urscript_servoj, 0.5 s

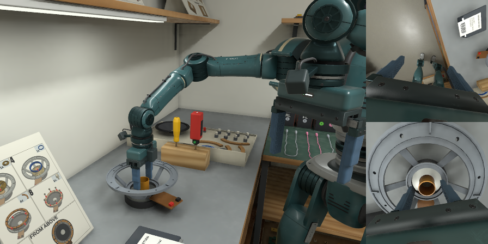R joints 87 54 -113 77 94 -65 78, 504 -386 71, 0 0 -100, -82 -57 0, 66. L joints 102 32 -85 96 -78 101 -115, 457 120 335, 0 0 -100, 0 -100 0, 110. Torso joints 469. Base. Camera 852 353 524, -53 -79 -30, -83 55 2
servoj([1.5171, 0.9464, -1.9750, 1.3419, 1.6463, -1.1297, 1.3534]) # right
rq_move(102) # right
servoj([1.7850, 0.5671, -1.4769, 1.6775, -1.3662, 1.7565, -2.0037]) # left
rq_move(0) # left
set_torso([0.469])
set_base([0.000, 0.000, 0.0000])

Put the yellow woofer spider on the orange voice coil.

servoj([1.6489, 1.0589, -1.9234, 1.4528, 1.6370, -1.2888, 1.3472]) # right
set_base([0.000, 0.000, 0.0002])
